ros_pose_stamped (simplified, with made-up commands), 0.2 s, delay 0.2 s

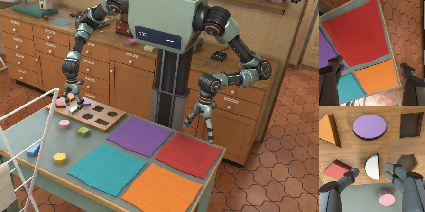R 222 -419 873, 0 1 -100, 4 100 1, 58, tips 0 -38 145, 12 37 147, -12 37 147. L 250 295 999, 11 0 -99, 42 91 5, 126, tips 0 75 145, 12 -74 147, -12 -74 147. Base. Camera 1385 583 1811, -79 -34 -52, -44 89 9
right_pose: {position: {x: 0.2219, y: -0.4189, z: 0.8727}, orientation: {x: -0.019, y: -1.000, z: -0.004, w: 0.000}}
right_gripper: {position: 0.0575}
right_thumb: {thumb_x: 0.0000, thumb_y: -0.0379, thumb_z: 0.1455}
right_index: {index_x: 0.0115, index_y: 0.0368, index_z: 0.1469}
right_middle: {middle_x: -0.0115, middle_y: 0.0367, middle_z: 0.1467}
left_pose: {position: {x: 0.2497, y: 0.2949, z: 0.9991}, orientation: {x: 0.217, y: 0.975, z: 0.013, w: 0.052}}
left_gripper: {position: 0.1261}
left_thumb: {thumb_x: 0.0000, thumb_y: 0.0751, thumb_z: 0.1454}
left_index: {index_x: 0.0115, index_y: -0.0741, index_z: 0.1465}
left_middle: {middle_x: -0.0115, middle_y: -0.0741, middle_z: 0.1465}
base: {forward: 0.0000, left: 0.0000, turn_left: 0.000}

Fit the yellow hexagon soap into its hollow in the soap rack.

right_pose: {position: {x: 0.2661, y: -0.3936, z: 0.9023}, orientation: {x: -0.019, y: -1.000, z: -0.004, w: 0.001}}
right_gripper: {position: 0.0637}
right_thumb: {thumb_x: 0.0000, thumb_y: -0.0407, thumb_z: 0.1454}
right_index: {index_x: 0.0115, index_y: 0.0399, index_z: 0.1468}
right_middle: {middle_x: -0.0115, middle_y: 0.0399, middle_z: 0.1466}
left_pose: {position: {x: 0.2498, y: 0.2947, z: 0.9991}, orientation: {x: 0.217, y: 0.975, z: 0.012, w: 0.052}}
base: {forward: 0.0002, left: 0.0001, turn_left: 0.000}
